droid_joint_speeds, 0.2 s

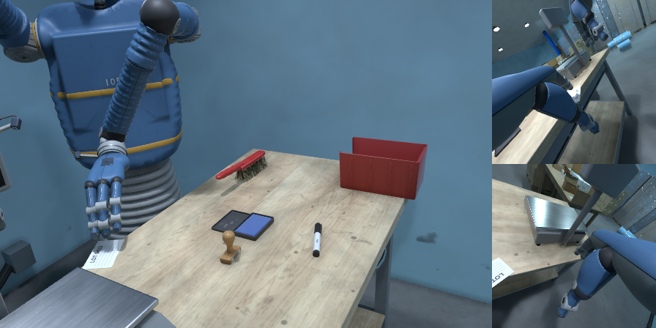R joints 127 3 -1 94 -7 4 5, 805 -290 960, 0 0 -100, 100 0 0, 154, tips 26 -17 196, 37 167 198, 7 168 200, -22 169 194. L joints 102 -11 36 112 26 80 -29, 605 -66 837, 40 -3 -92, -91 7 -40, 139, tips 61 -10 201, 37 -172 197, 7 -178 198, -24 -184 189. Torso joints 332. Camera 1718 123 1439, -90 19 -39, 24 97 -8

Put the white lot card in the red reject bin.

[0.00, 0.00, 0.00, 0.00, 0.00, 0.00, 0.00, 0.00, 0.000, 0.000, 0.000, 0.000, 0.000, 0.000, 0.000, 0.000, 0.000, 0.000, 0.000, 0.000, 0.00, 0.00, 0.00, 0.00, 0.00, 0.00, 0.00, 0.00, -0.010, 0.003, -0.001, 0.002, 0.013, 0.002, -0.001, 0.021, 0.004, 0.003, 0.049, 0.014, 0.000]
